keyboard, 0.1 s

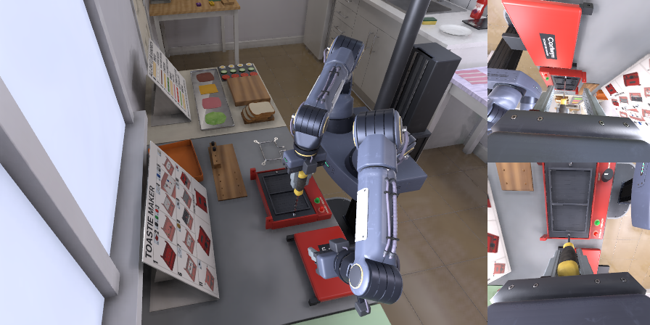R 162 667 620, -1 100 0, 95 0 31, 29. L 197 685 403, -15 71 69, -98 0 -21, 56. Base. Camera 1691, -1 69 73, 100 1 0

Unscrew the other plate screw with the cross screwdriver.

R> f1 x29
